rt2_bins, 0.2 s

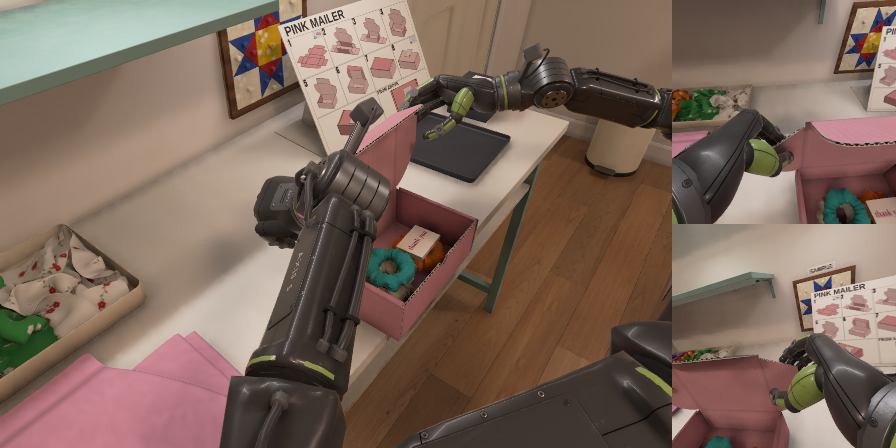R 517 -133 194, 27 79 -55, 95 -15 26, 43, tips 15 19 124, 21 77 125, 4 79 125, -12 78 122, -28 80 110. L 505 160 173, 18 -52 -84, -95 -30 -1, 0, tips 16 -40 124, 20 -53 126, 4 -51 125, -13 -49 121, -28 -49 109. Base. Camera 135 528 596, 50 -58 -64, -76 -65 0

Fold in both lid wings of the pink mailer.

0 130 128 121 112 146 139 162 128 130 128 128 124 128 128 125 128 128 126 128 128 127 128 128 128 128 128 128 128 255 128 128 128 128 128 128 128 128 128 128 128 128 128 128 128 128 128 128
